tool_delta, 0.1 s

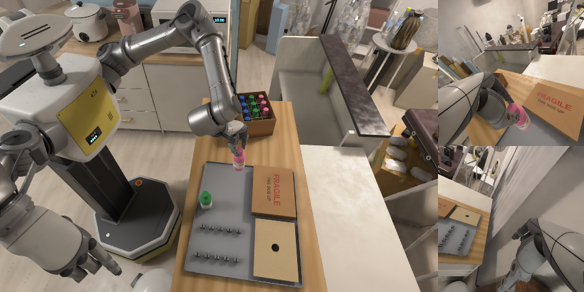R -238 470 116, 0 100 0, 88 0 -48, 71, tips 9 -10 133, 17 108 136, 6 47 81, -11 43 72. L 72 652 504, 17 98 -13, -61 0 -79, 10, tips 16 -32 134, 16 -68 136, 7 -48 68, -11 -47 60. Base. Camera 900, 0 78 62, 100 0 0

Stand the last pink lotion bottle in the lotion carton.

R499500500500500500501t500500500i500505499m500500501r500500500 L490447498500500500490t501485495i502514496m500500500r500501500 B500500500
